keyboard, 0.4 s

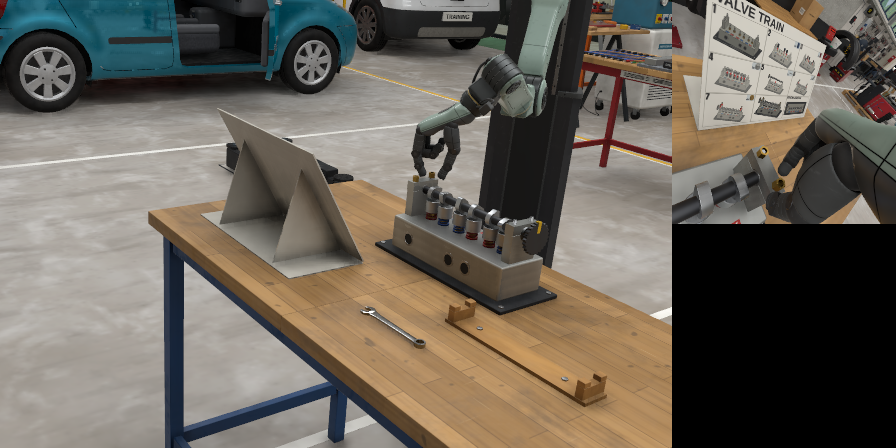R 254 505 1742, 0 100 1, -95 0 32, 12, tips 20 34 149, 21 78 150, 8 52 89, -13 48 79. Base. Camera 1549, 2 35 94, 100 -7 0

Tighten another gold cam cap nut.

> s1 q33 x1 middle 0 0 1
